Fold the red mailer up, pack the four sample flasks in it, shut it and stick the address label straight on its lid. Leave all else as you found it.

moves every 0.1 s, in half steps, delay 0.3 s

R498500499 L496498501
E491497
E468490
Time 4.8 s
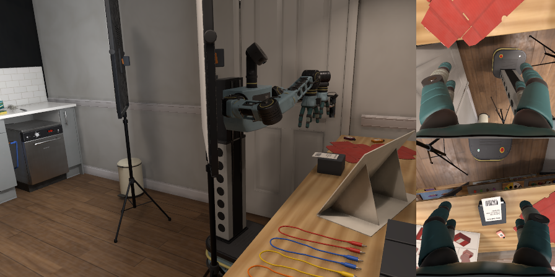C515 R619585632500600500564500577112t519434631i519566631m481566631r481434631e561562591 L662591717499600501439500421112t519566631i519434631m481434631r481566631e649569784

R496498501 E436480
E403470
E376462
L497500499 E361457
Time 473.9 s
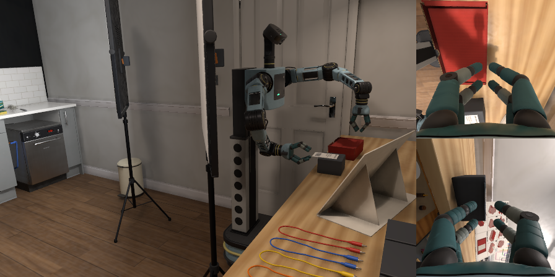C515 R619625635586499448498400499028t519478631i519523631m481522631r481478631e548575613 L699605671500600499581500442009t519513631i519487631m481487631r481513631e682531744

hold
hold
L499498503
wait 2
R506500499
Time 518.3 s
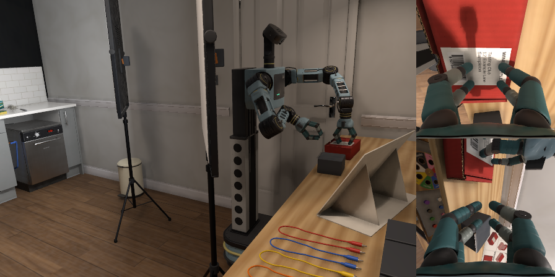C515 R643610667576551459544414474010t518486631i519513631m481514631r481486631e569586621 L684624679503600497580496440042t519529631i519471631m481471631r481529631e685536750

hold
hold
hold
hold
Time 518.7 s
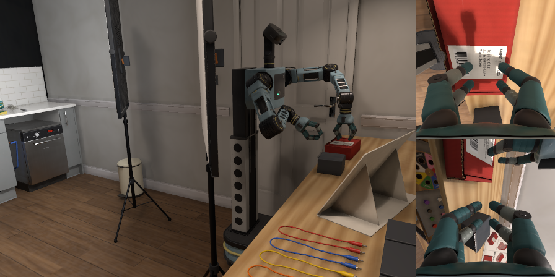C515 R643610667576551459544414474010t518486631i519513631m481514631r481486631e569586621 L684618679503600497580496440042t519529631i519471631m481471632r481529631e685533751

hold
hold
L498500504
hold
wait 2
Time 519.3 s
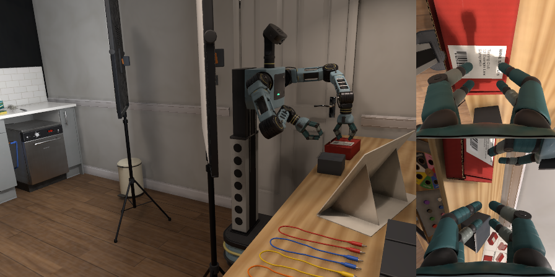C515 R643610667576551459544414474010t518486631i519513631m481514631r481486631e569586621 L684618679503600497580496440042t519529631i519471631m481471632r481529631e685533751

Rt500488500i500513500m500512500r500488500 L500478507501500502500t500512500i500489500m500489500r500512500
Rt500476500i500525500m500524500r500476500 L499456514t500524500i500477500m500477500r500524500
Rt500473500i500528500m500527500r500473500 L500434521t500523500i500477500m500476500r500524500
L501420525501500502500m500483499
Rt500491500m500511499 L499414526502500503500m500492499
L501414525
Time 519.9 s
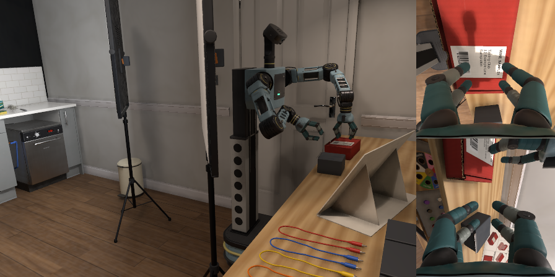C515 R643610667576551459544414474031t518476631i519523632m481523632r481477631e569586621 L684615680502600498580497440061t519540632i519462631m481462632r481538632e685532753

L501422522502500503500i500498500
L501432518502500503500
L498456513e495478512
hold
